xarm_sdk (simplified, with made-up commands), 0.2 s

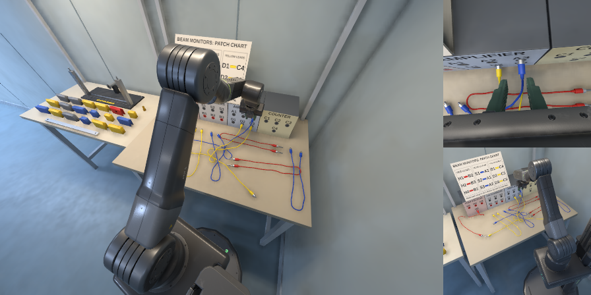R 95 -712 993, 10 -40 -91, -97 -25 0, 30. Base. Head -57 50. Camera -129 -69 1531, 35 -54 -77, -84 -54 0
arm.set_servo_cartesian([95.4, -711.9, 992.8, -180.0, -24.3, -75.5])
arm.set_gripper_position(231)
base.move(0.0, 0.0, 0.0)
head.move(-57.4, 50.0)

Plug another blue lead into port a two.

arm.set_servo_cartesian([127.0, -680.2, 988.2, -179.9, -24.3, -70.0])
base.move(0.1, -0.1, 0.0)
